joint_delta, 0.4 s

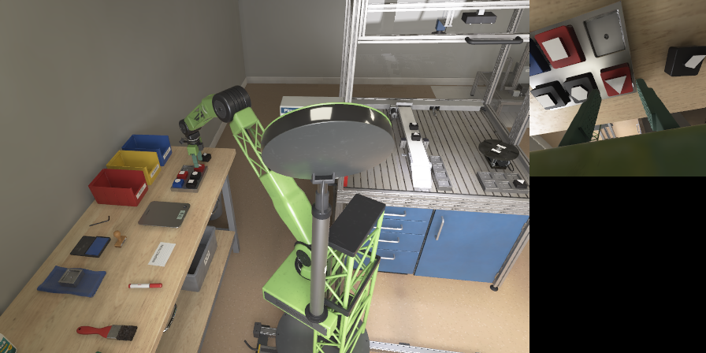R joints 11 38 90 0 52 -39, 897 -159 167, 0 0 -100, 47 -88 0, 59. Torso joints 558. Base. Camera -403 866 1296, 50 -61 -62, -81 -59 -6

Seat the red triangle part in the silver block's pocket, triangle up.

R500508509500483500500 B500500500
